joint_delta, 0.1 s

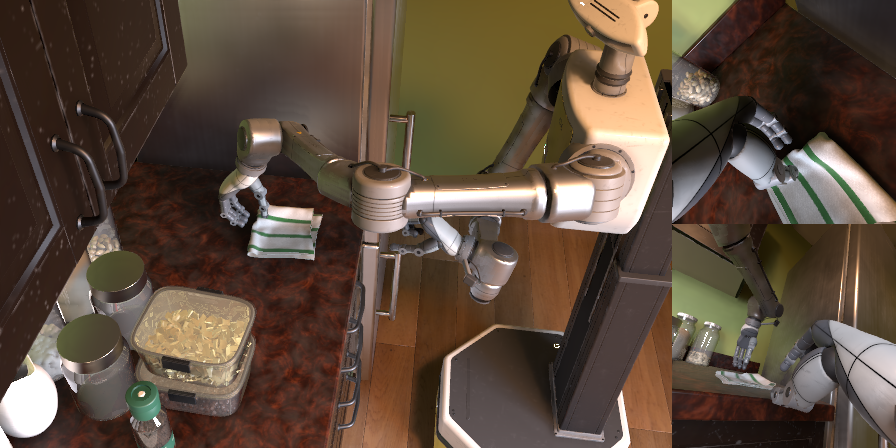R joints 23 -5 -80 91 -81 -102 98, 448 125 962, 90 -3 -43, 39 -37 85, 15, tips 15 29 134, 16 73 136, 7 47 80, -11 43 71. L joints 88 36 -87 74 83 -67 57, 768 103 970, -35 1 -94, -94 3 35, 33, tips 14 -26 135, 25 -75 135, 7 -75 135, -11 -75 131. Torso joints 734. Camera 416 1296 2099, 10 -72 -69, -99 -14 1

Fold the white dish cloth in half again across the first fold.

R500500500500500500500501t500500500i500500500m500500500r500500500 L513551488611419510620499t500500500i500500499m500500500r500500500
